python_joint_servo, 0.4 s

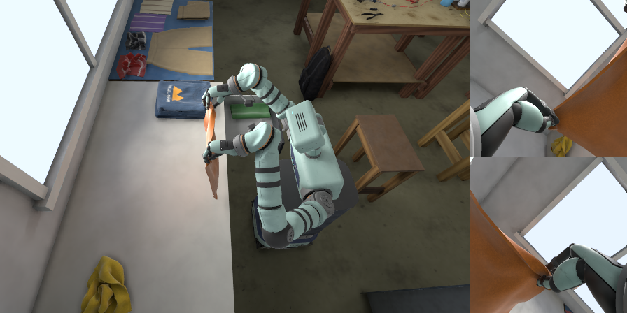R joints 134 56 -50 91 116 -131 105, 537 -100 1279, 37 1 -93, 93 1 37, 1, tips 13 30 105, 18 42 105, 5 46 107. L joints 132 60 -49 94 114 -130 103, 538 126 1281, 40 0 -91, -91 0 -40, 0, tips 10 -39 103, 17 -34 102, 2 -41 107. Torso joints 131. Base. Camera 524 527 1932, -9 -53 -85, -100 7 6
right.servo_j([2.337, 0.972, -0.877, 1.595, 2.021, -2.283, 1.839])
right.gripper.move(0.001)
right.move_thumb(0.013, 0.030, 0.105)
right.move_index(0.018, 0.042, 0.105)
right.move_middle(0.005, 0.046, 0.107)
left.servo_j([2.311, 1.039, -0.857, 1.643, 1.998, -2.265, 1.805])
left.gripper.move(0.000)
left.move_thumb(0.010, -0.039, 0.103)
left.move_index(0.017, -0.034, 0.102)
left.move_middle(0.002, -0.041, 0.107)
torso.move(0.131)
base.move(0.000, 0.000, 0.000)

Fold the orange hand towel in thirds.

right.servo_j([2.370, 1.004, -0.900, 1.643, 2.086, -2.301, 1.891])
right.gripper.move(0.000)
right.move_thumb(0.018, 0.069, 0.084)
right.move_index(0.015, 0.017, 0.092)
right.move_middle(0.004, 0.030, 0.098)
left.servo_j([2.351, 1.064, -0.885, 1.680, 2.068, -2.288, 1.859])
left.move_thumb(0.018, -0.070, 0.084)
left.move_index(0.014, -0.016, 0.090)
left.move_middle(0.005, -0.026, 0.097)
